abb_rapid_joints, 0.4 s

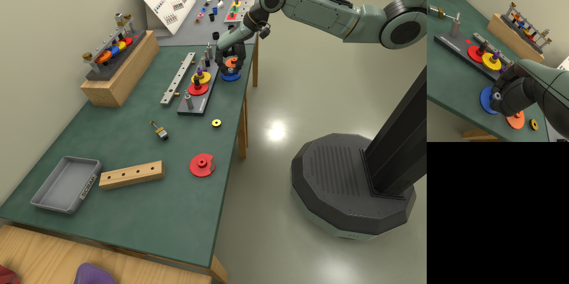R joints 5 1 110 3 -70 -4, 591 -17 848, 5 0 -100, 100 -1 5, 14, tips 20 39 149, 31 73 150, 8 72 150, -13 49 72. Torso joints 678. Base. Camera 448 664 1310, 24 -58 -78, -97 -20 -15
MoveAbsJ [5.3,0.9,109.5,3.2,-70.4,-4.4], vmax, fine, tool0;
g_MoveTo 14.4;
Set_thumb [19.5,38.7,148.6];
Set_index [31.2,72.6,150.2];
Set_middle [8.5,71.9,149.9];
Set_ring [-13.4,49.0,71.8];
Set_torso [678.4];
Set_base [0.0,0.0,0.0];

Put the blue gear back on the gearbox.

MoveAbsJ [5.5,1.6,111.6,3.3,-73.2,-4.4], vmax, fine, tool0;
g_MoveTo 0.6;
Set_thumb [20.5,47.6,146.6];
Set_index [30.2,66.6,149.1];
Set_middle [7.5,67.9,147.9];
Set_ring [-13.4,50.6,67.8];
Set_base [0.1,0.0,0.0];
